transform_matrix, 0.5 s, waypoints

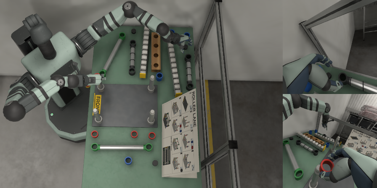R 282 114 223, -34 34 -87, 71 71 0, 33, tips 12 15 105, 19 60 105, 5 62 105, -9 36 46. L 466 638 143, 42 5 -91, 11 -99 0, 56, tips 13 -5 104, 20 -74 105, 5 -73 105, -9 -34 55. Base. Camera 914 -200 1656, -26 27 -93, 69 72 2
right matrix: -0.619 0.706 -0.345 0.282 0.618 0.708 0.342 0.114 0.485 -0.001 -0.874 0.223; gripper: 0.033; thumb: 0.012 0.015 0.105; index: 0.019 0.060 0.105; middle: 0.005 0.062 0.105; ring: -0.009 0.036 0.046
left matrix: 0.900 0.110 0.422 0.466 0.099 -0.994 0.049 0.638 0.425 -0.002 -0.905 0.143; gripper: 0.056; thumb: 0.013 -0.005 0.104; index: 0.020 -0.074 0.105; middle: 0.005 -0.073 0.105; ring: -0.009 -0.034 0.055
base: 0.000 0.000 0.000

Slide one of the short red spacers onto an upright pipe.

right matrix: -0.617 0.708 -0.343 0.272 0.620 0.706 0.342 0.121 0.485 -0.001 -0.875 0.223; gripper: 0.018; thumb: 0.013 0.026 0.103; index: 0.019 0.055 0.104; middle: 0.005 0.057 0.104
left matrix: 0.688 0.580 0.436 0.352 0.491 -0.815 0.308 0.755 0.534 0.003 -0.846 0.074; middle: 0.006 -0.074 0.105
